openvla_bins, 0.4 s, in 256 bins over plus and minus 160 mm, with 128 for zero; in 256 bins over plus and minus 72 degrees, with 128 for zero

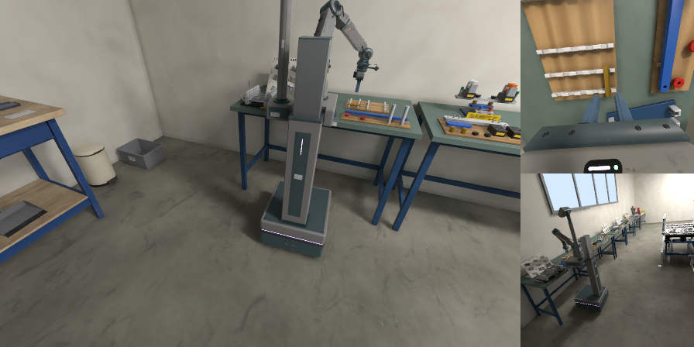R 668 -578 1615, -1 82 57, -39 52 -76, 27. Base. Camera 569, 0 -82 -57

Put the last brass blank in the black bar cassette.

130 163 151 128 128 128 63 128 128 128
